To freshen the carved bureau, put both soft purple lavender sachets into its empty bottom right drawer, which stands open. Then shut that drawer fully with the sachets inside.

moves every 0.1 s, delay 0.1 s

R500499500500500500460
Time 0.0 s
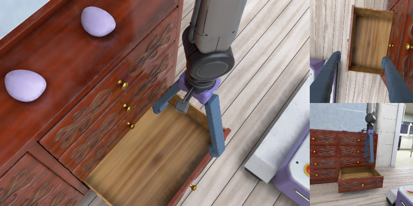C565 R524727335500600500423500564190e536514335

R499492500500502500460
R498482501500504500460
R495468502500509500460
R492455503500514500464
R493448502500517500500
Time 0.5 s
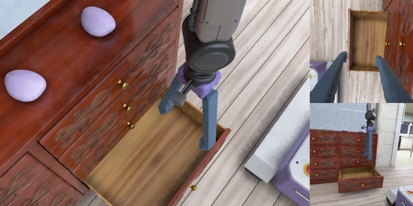C565 R523718336500600500430500572121e537507336

R493448502500518499500
R493451502500518499500
R492453503500518499500
R493455503500518499500
R494457502499519499500
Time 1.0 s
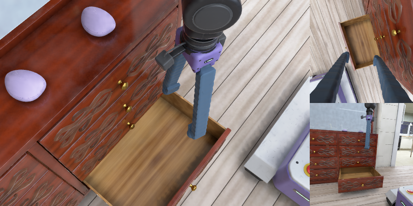C565 R519691337499600500459499591114e547483336

R494457502499519499500
R493457502500518499500
R493458502500518499500
R493459502500518499500
R492459504500518499500
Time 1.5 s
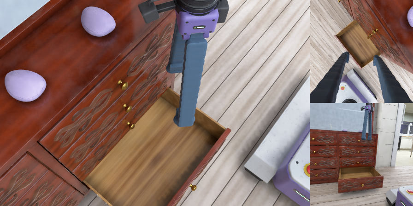C565 R515668338499600500493500600114e557464337

R490460505500519499500
R488461507500519499500
R485462509500518499500
R482464511500518500500
R479467514500518500500
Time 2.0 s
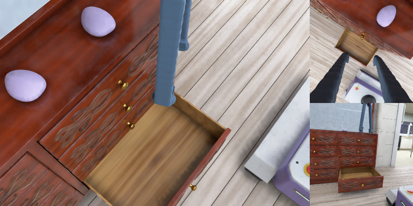C565 R508647342500600500528500596114e567452339

R475470518500518500500
R470475521500519500500
R466480524500519500500
R463485527500518500500
R461490531501518500500
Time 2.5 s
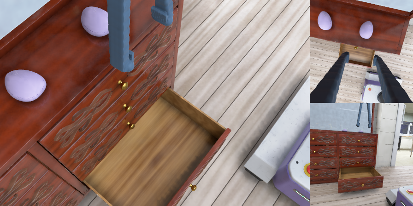C565 R492634352500600499560500580114e568451345

R459495533501518501500
R459500532501514502500
R462503531501509502500
R470503524501504502500
R479503517
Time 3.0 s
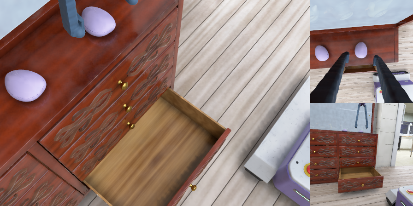C565 R471634369501600500579499562114e558465354

R489501509501500502500
R496499503
hold
hold
hold
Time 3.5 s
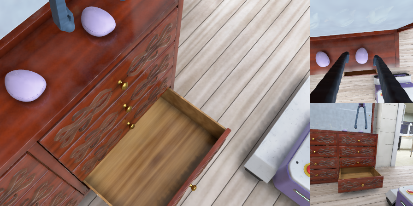C565 R466635373500600500579500562114e555470357

hold
hold
R501497500
R501496500
hold
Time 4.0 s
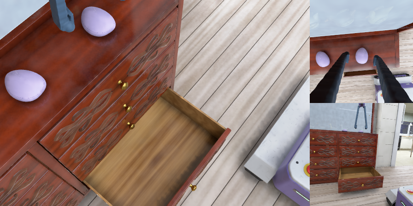C565 R466634372500600500579500562114e556469356

hold
R500500501
R500507501
R501515501
R501522501
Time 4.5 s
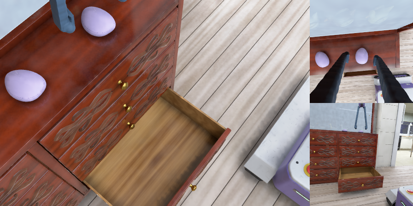C565 R466637373500600500579500562114e555470357

R501524501
R500521501
R500512500
R501504500
hold
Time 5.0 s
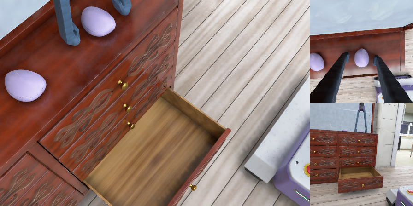C565 R466647373500600500579500562114e552476357

hold
hold
R500499501500500500460
R500499501500500500460
R500498500500500500460
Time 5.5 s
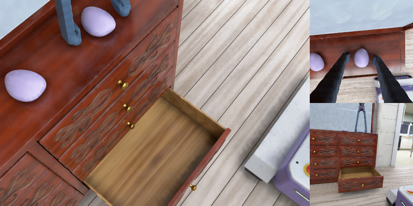C565 R466647373500600500579500562098e552476357

R501498500500500500460
R501498500500500500490
R500498500500500500490
R500498500500500500490
R500498500500500500490
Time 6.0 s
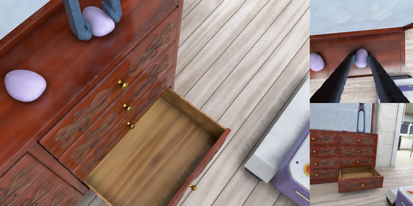C565 R467647373500600500579500562046e552476357

R500498501500500500494
hold
hold
R501499500
hold
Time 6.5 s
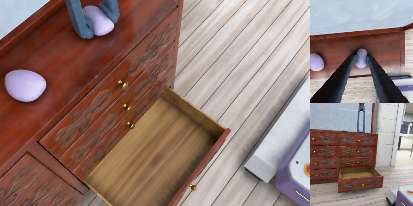C565 R466647373500600501579500562042e552476357

hold
hold
R501489499
R504478496
R513469489
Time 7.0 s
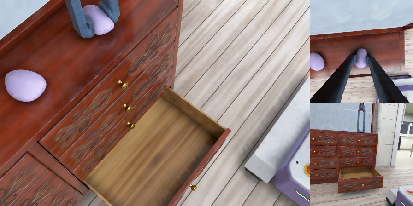C565 R467645372500600501579500562041e552475357

R522466482
R532474474
R538486469499499499500
R541496467499498499500
R542500466499497498500
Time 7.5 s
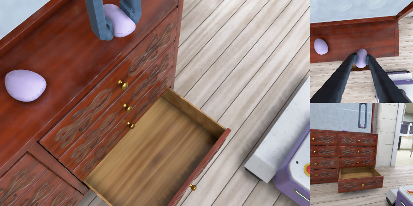C565 R482634360498600501578501563041e563457350

R540508467499497498500
R538517468499498498500
R534526472499498498500
R529534477499497498500
R521542483499497499500
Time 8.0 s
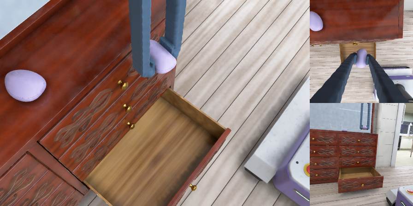C565 R503643343499600501575500566041e568450340

R515546487499497500500
R510549492499497500500
R505550496499497500500
R502550498500497500500
R501551499500497500500
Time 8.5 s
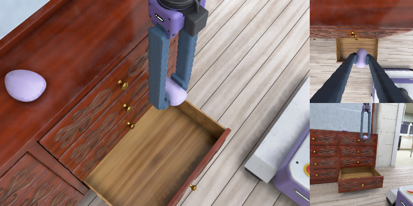C565 R509670337500600500571500570041e557465337

R501551499500497501500
R501551500
R500550500499498502500
R500551501499497501500
R501551501500497501500
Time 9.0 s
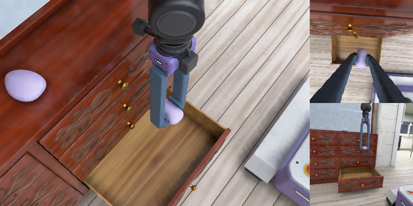C565 R509700337501600500567499574041e544489337

R501551500500498502500
R501550500500498502500
R500550500500498502500
R500551499
R501551500500499502500
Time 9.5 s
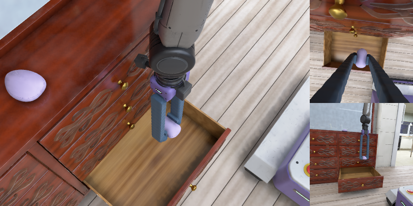C565 R509729337501600500564499577041e535515337

R501551500
R500550500
R500551500
R501551500
R501552500
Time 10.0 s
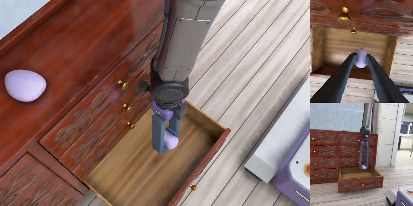C565 R510758337501600500564499577041e532544337

R500551500
R500550500
R500547500
R500541500
R500533500
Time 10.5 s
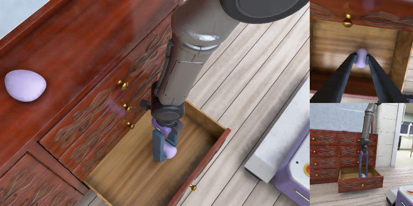C565 R510786337502600500564499577041e535573337

R500523500
R500514500
R500506500
hold
hold
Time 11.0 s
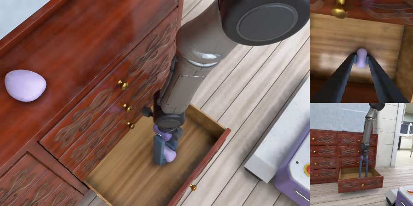C565 R510796337500600500564500577041e539586337

hold
R499498500500500500540
R500498500500500500540
R500498500500500500540
R500498500500500500540
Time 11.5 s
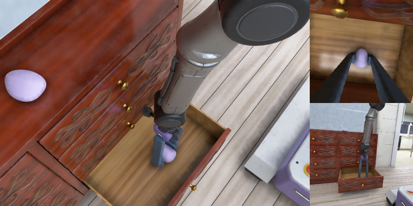C565 R510796337500600500564500577074e539586337

R500498500500500500531
hold
hold
hold
R500496500
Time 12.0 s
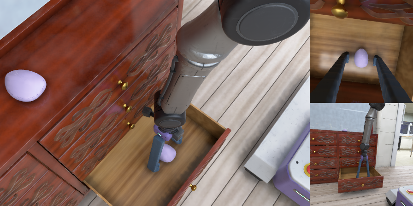C565 R510796337500600500564500577114e539586337

R500489500
R500479500
R501465499
R500453499
R499447498
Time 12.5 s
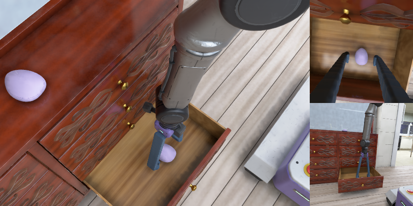C565 R510785337499600500564501577114e536577336

R498446497
R496445494500499498500
R493446492
R491448490500499498500
R490449489500499498500
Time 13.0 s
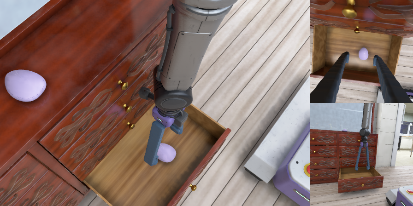C565 R507756333498600500563501578114e532548334

R490448488500498498500
R489448487
R489448488500498498500
R489448489
R489447488499498499500
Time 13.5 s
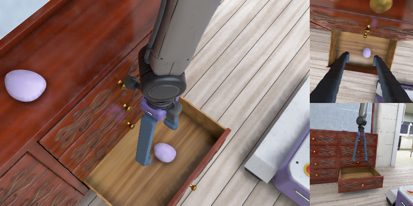C565 R501729327499600501560500580114e534522328

R489447487499498499500
R490448488500498499500
R489448488500498499500
R490447489500498499500
R490448489500498498500
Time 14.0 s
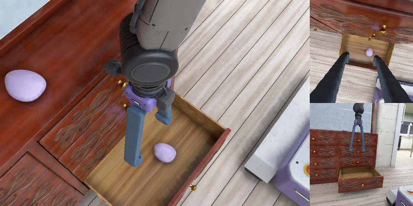C565 R495701320498600500557501582114e540498324

R490449488500498498500
R489449488500498499500
R489448488499498499500
R489448488499498499500
R488449488500498499500
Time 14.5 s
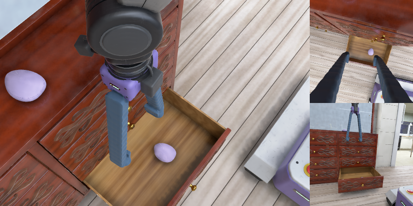C565 R489673313499600500554500584114e549479321

R487448488500498500500
R484449492500498499500
R479450496500498499500
R472455500
R466459504499499500500
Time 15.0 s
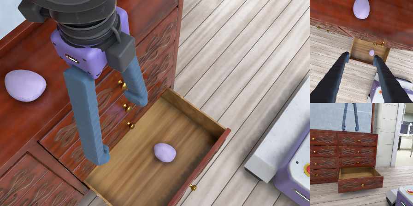C565 R480646309499600500551500586114e557466319

R461467511499498500500
R457475516
R454484519500499500500
R453491523
R453497526
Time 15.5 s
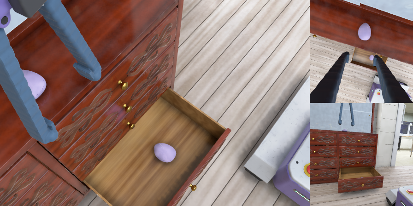C565 R457632316501600500549500587114e552473324

R454501526
R457504525
R463506522
R473504517
R482503512
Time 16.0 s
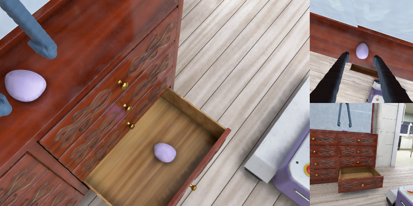C565 R435633328502600499549500587114e540500331

R490501506
hold
hold
hold
R500507501
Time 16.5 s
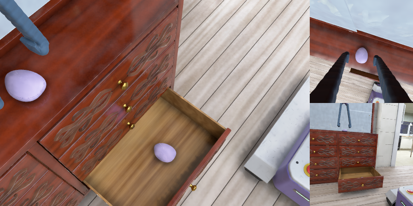C565 R432634331500600500549500587114e538507333

R500515501
R500523501
R501524501
R501520501
R501513501
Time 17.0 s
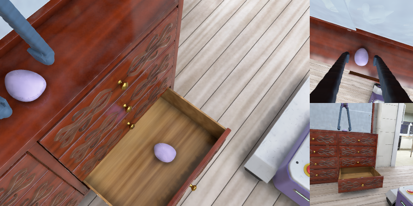C565 R432646331500600500549500587114e536512333

R500505500
hold
hold
hold
R500498501500500500460
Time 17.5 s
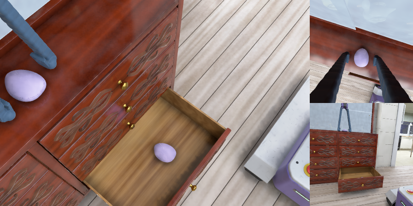C565 R432648331500600500549500587114e536513333

R501497501500500500460
R501498500500500500460
R500497500500500500460
R500498500500500500470
hold
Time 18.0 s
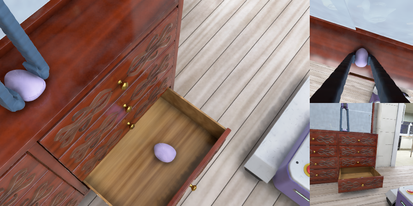C565 R432647331500600500549500587047e536513333

hold
hold
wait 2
R502489500
R505478497
R515468492
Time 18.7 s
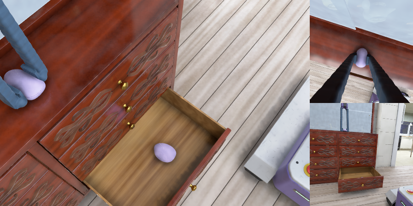C565 R432647331500600500549500587042e536511333

R526467488
R534474484
R539485481500501499500
R544494480500502499500
R547497478
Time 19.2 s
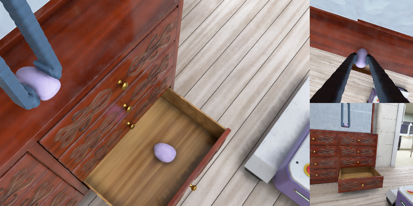C565 R446634323499600500549500587042e546484328

R549502478500502498500
R547510479500502498500
R544520481499502498500
R539528484499502498500
R531537487499502498500
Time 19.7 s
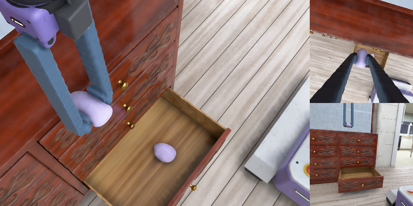C565 R471639312498600500552501585042e557465321

R524544490500503498500
R517548494500503499500
R511550497499502499500
R506550499499502500500
R503551501499503500500
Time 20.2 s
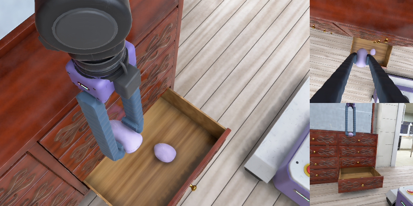C565 R483664307500600501556500583042e552475317

R502551500
R501551501500502501500
R502552500500503502500
R501551500
R502551501500502501500
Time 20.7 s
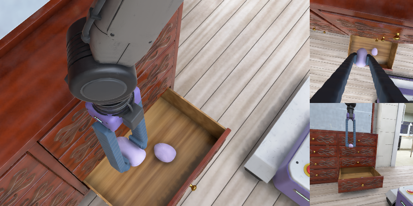C565 R484694307501600500560499580042e542497315

R501551501500502501500
R501552502499502502500
R501551502499502502500
R501551502
R501552500500501502500
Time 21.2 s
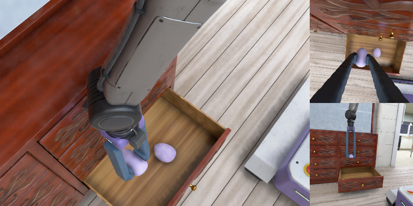C565 R485723308502600500563499577042e536523315

R501551500
R501552500
R501553501
R501553501
R500552501
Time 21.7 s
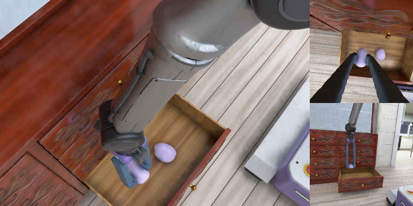C565 R485753308502600500564499577042e534552315

R500552500
R500551500
R501550501
R501544501
R501536501
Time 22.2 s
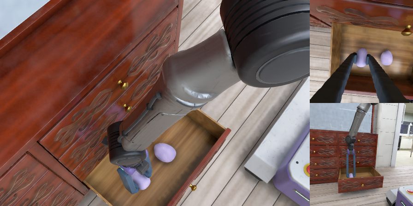C565 R486782308502600500564498577042e539584316

R499526501
R499518501
R500509500
R500503500
hold
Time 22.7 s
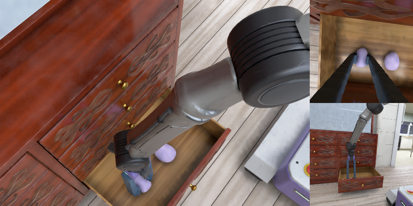C565 R486796308501600500564499577042e545600317

hold
R499497500500500501500
hold
R500498500500500500540
R500498500500500500540
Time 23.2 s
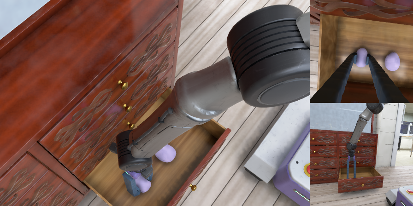C565 R486796308499600500564500577042e545599317

R500498500500500500540
R500498500500500500523
hold
hold
hold
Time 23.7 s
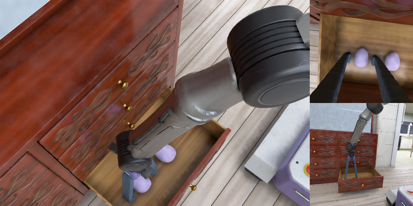C565 R486796308500600500564500577100e545600317

hold
R500496500
R500488499
R499478499
R499468499499500502500
R501461499499500504500
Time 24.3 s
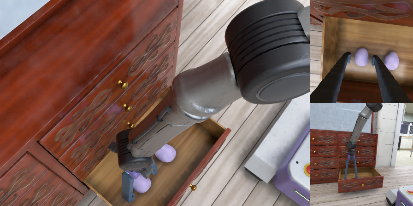C565 R486792308499600500564501577100e542594316

R502458499499500506500
R504459499499500507500
R507460498499500507500
R511463496499500507500
R515469496500500506500
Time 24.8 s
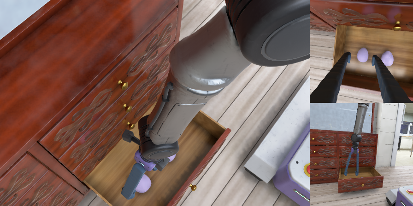C565 R488771307485599498563512577100e535563315

R517472496500500505500
R526473494502501506500
R539475491504501506500
R547481490506502507500
R550489490507502507500
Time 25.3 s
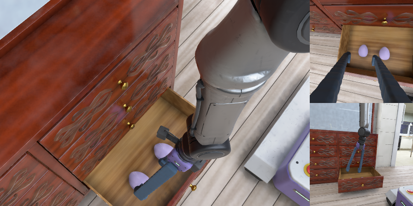C565 R501756304471596500561519577100e536547305

R551495489509502506500
R551498488510502504500
R550505489510502502500
R548513490511502502500
R538526493511502502500
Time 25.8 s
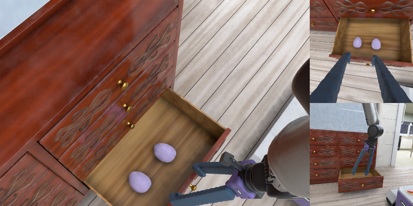C565 R528754298462591514562514577100e547552273

R527539495510502501500
R513543499508501500500
R504540501507500500500
R500530502504500499500
R499520501
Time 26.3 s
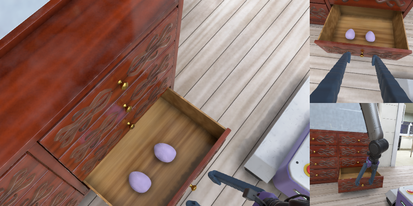C565 R540774296460586531564502577100e565577251

R499509500
hold
hold
hold
R496498504
